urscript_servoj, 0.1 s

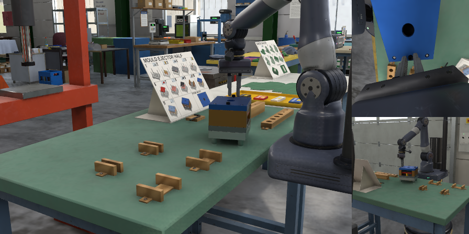R joints 17 15 106 0 59 -135, 381 -99 1007, 0 0 -100, 88 47 0, 18. Torso joints 513. Base. Camera -176 1190 1252, 52 -82 -23, -85 -53 -1
servoj([0.3014, 0.2554, 1.8532, 0.0009, 1.0358, -2.3635])
rq_move(213)
set_torso([0.513])
set_base([0.000, 0.000, 0.0000])

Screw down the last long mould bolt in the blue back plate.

servoj([0.3043, 0.2548, 1.8553, 0.0077, 1.0304, -2.8116])
